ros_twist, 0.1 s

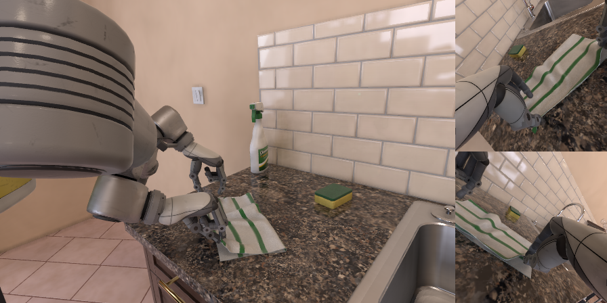R 549 45 952, 44 12 -89, 86 23 46, 0, tips 17 43 134, 18 54 135, 7 49 68, -11 46 60. L 514 250 965, 0 0 -100, -100 1 0, 24, tips 14 -23 134, 16 -79 135, 7 -47 80, -11 -44 71. Camera 596 -445 1284, -3 96 -28, 100 1 -7

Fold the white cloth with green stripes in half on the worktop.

right_twist: {linear: {x: -0.002, y: -0.005, z: 0.011}, angular: {x: 0.00, y: 0.00, z: 0.00}}
right_gripper: {position: 0.000}
right_thumb: {thumb_x: 0.000, thumb_y: 0.000, thumb_z: 0.000}
right_index: {index_x: 0.000, index_y: 0.000, index_z: 0.000}
right_middle: {middle_x: 0.000, middle_y: 0.000, middle_z: 0.000}
right_ring: {ring_x: 0.000, ring_y: 0.000, ring_z: 0.000}
left_twist: {linear: {x: 0.000, y: 0.000, z: 0.000}, angular: {x: 0.00, y: 0.00, z: 0.00}}
left_gripper: {position: 0.024}
left_thumb: {thumb_x: 0.000, thumb_y: 0.000, thumb_z: 0.000}
left_index: {index_x: 0.000, index_y: 0.000, index_z: 0.000}
left_middle: {middle_x: 0.000, middle_y: 0.000, middle_z: 0.000}
left_ring: {ring_x: 0.000, ring_y: 0.000, ring_z: 0.000}
